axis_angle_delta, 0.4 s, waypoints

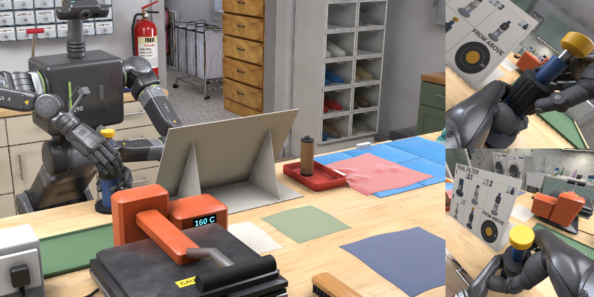R 495 -150 983, -7 49 -87, 99 12 -1, 77, tips 15 1 124, 21 93 125, 4 93 126, -13 93 122, -27 90 109. L 505 -166 904, 51 -81 -28, -85 -53 -1, 30, tips 15 -26 123, 22 -69 124, 4 -72 124, -12 -78 120, -27 -88 110. Base. Camera 1957 -902 1539, -74 59 -31, 62 78 0

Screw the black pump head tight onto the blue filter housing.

right position: 0.2 0.0 0.1; rotation: 0.00 -0.01 1.00 29.3; gripper: 7.7; thumb: 0.0 0.0 0.0; index: 0.0 0.0 0.0; middle: 0.0 0.0 0.0; ring: 0.0 0.0 0.0; little: -0.1 0.4 -0.2
left position: -0.1 0.0 -0.3; rotation: 0.25 0.97 -0.07 0.4; gripper: 1.5; thumb: 0.0 -2.6 -0.8; index: -0.2 1.5 -0.4; middle: 0.0 0.8 -0.3; ring: 0.0 0.7 -0.1; little: 0.0 -0.1 0.0
base: 0.0 0.0 0.0
